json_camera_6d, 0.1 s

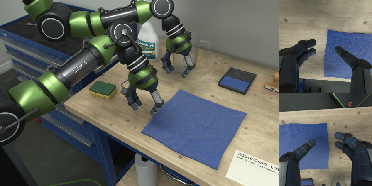R 16 45 749, 6 76 65, -83 -33 45, 41, tips 0 -30 145, 12 28 147, -12 28 147. L 138 -80 885, 5 74 67, 79 38 -48, 41, tips 0 29 145, 12 -29 147, -12 -29 147. Camera 1520, -7 -76 -64
{"right": {"position": [0.016, 0.045, 0.749], "rotation": [-0.556, 0.565, -0.609, -0.829, -0.327, 0.453], "gripper": 0.041, "thumb": [0.000, -0.030, 0.145], "index": [0.012, 0.028, 0.147], "middle": [-0.012, 0.028, 0.147]}, "left": {"position": [0.138, -0.080, 0.885], "rotation": [0.614, -0.550, 0.567, 0.788, 0.380, -0.484], "gripper": 0.041, "thumb": [0.000, 0.029, 0.145], "index": [0.012, -0.029, 0.147], "middle": [-0.012, -0.029, 0.147]}}

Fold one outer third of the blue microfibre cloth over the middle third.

{"right": {"position": [0.012, 0.042, 0.752], "rotation": [-0.505, 0.579, -0.640, -0.860, -0.279, 0.427], "gripper": 0.042, "thumb": [0.000, -0.030, 0.146], "index": [0.012, 0.029, 0.147], "middle": [-0.012, 0.029, 0.147]}, "left": {"position": [0.140, -0.076, 0.880], "rotation": [0.580, -0.556, 0.596, 0.812, 0.332, -0.480], "gripper": 0.042, "thumb": [0.000, 0.030, 0.145], "index": [0.012, -0.029, 0.147], "middle": [-0.012, -0.029, 0.147]}}
